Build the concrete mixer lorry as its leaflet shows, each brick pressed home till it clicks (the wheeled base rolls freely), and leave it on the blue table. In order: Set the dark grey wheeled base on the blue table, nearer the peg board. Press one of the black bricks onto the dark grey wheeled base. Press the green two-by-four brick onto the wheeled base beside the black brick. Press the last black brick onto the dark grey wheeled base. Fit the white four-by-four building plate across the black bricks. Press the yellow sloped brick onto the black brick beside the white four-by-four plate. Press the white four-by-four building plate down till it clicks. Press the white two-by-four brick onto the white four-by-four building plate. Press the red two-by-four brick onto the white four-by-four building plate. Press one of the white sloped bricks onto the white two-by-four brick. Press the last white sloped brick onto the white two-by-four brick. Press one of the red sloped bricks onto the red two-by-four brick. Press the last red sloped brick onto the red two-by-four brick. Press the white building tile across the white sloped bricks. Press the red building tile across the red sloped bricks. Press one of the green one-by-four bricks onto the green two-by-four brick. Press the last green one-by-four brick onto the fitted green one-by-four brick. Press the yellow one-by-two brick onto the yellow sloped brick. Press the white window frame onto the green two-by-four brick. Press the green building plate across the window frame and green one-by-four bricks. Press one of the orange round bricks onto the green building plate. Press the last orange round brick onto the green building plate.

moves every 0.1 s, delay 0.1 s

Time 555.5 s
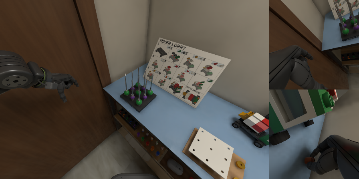C546 R673624314534591523444500583003t513528604i515550606m506537553r492534548l482534544e630554234 L434579326500600499483500402053t512505604i512416605m505464562r492466556l482467550e373549254 E500546

R491450480500505500500
R487447473500507500500t503515495r500501499l500501499
R483449467500508500500
R478453465500508500500
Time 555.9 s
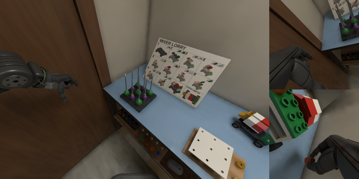C546 R671611309535591521448500585004t513528604i515550606m506537553r492534548l482535543e629551223 L434579326500600499483500402053t512505604i512416605m505464562r492466556l482467550e373549254 E500546

R472461466500507500500
R467470468500506500500
R466481473500505500500
R469489479500504501500
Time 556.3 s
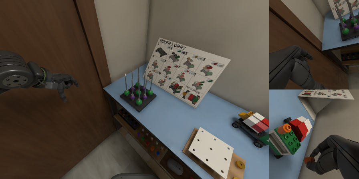C546 R664598299537591518455501589004t513528604i515550606m506537553r492535547l482535543e625545208 L434579326500600499483499402053t512505604i512416605m505464562r492466556l482467550e374549254 E500546

R478496486
hold
hold
Rt504515495m500500499r499501500
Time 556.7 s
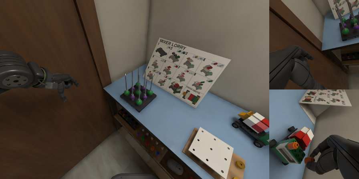C546 R656596294537591517458500591004t513528604i515550606m506537553r492535547l482535543e621541201 L434579326500600500483500402053t512505604i512416605m505464562r492466556l482467550e374549254 E500546

R499499499
hold
R499499499
hold
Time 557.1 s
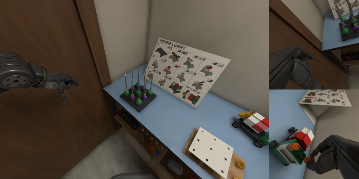C546 R656596294537592517458500591004t515528604i515550606m506537552r491536547l482535543e621541201 L434579326500600500483500402053t512505604i512416605m505464562r492466556l482467550e374549254 E500546

R500501500
R500504500499500501500
R501507500
R500508500
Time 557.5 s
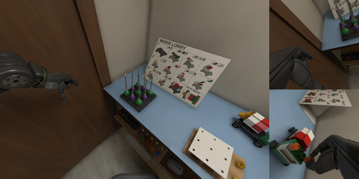C546 R656596294536592517458500591004t515528604i515550606m506537552r491536547l482535543e621541201 L434579326500600500483500402053t512505604i512416605m505464562r492466556l482467550e374549254 E500546

R500507500
R500506499t501514495
R500506499
R500505499
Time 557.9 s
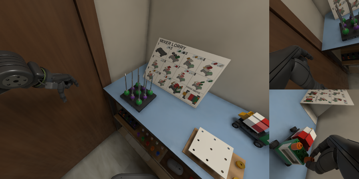C546 R656599294536592516458501591004t515528604i515550606m506537552r491536547l482535543e622541202 L434579326500600500483500402053t512505604i512416605m505464562r492466556l482467550e374549254 E500546

R499506499
R500507499
R500508499
hold
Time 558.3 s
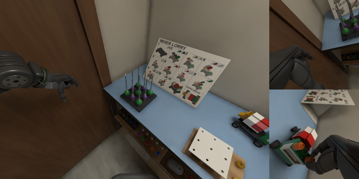C546 R656600294536592516458500591003t515528604i515550606m506537552r491536547l482535543e622542202 L434579326500600500483500402053t512505604i512416605m505464562r492466556l482467550e374549254 E500546

hold
hold
hold
R501501499t501507498i500492497
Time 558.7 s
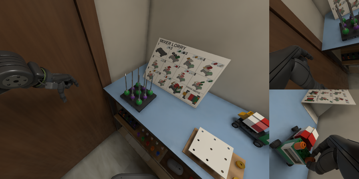C546 R656601294536592516458500591003t514528604i514550606m506537552r491536547l482535543e622542202 L434579326500600500483500402053t512505604i512416605m505464562r492466556l482467550e374549254 E500546

R501499499t501500500i500499500
Rt500499500i500501500
Rt500499500i501502500
R500499499t500498500i500502500
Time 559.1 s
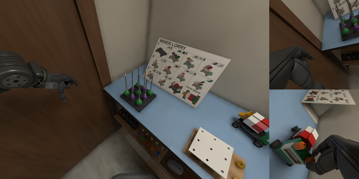C546 R656601294536592516458501591006t514526604i514551606m506537552r491536547l482535543e622542202 L434579326500600500483500402053t512505604i512416605m505464562r492466556l482467550e374549254 E500546

R500497500t500498500i500503500
R499489500t500491500i500509500m500499504r500500502l500499503
R498479499t499487500i499513500m500499506r500499503
R493465496t499482500i499517500m500499507r500498506l501498505
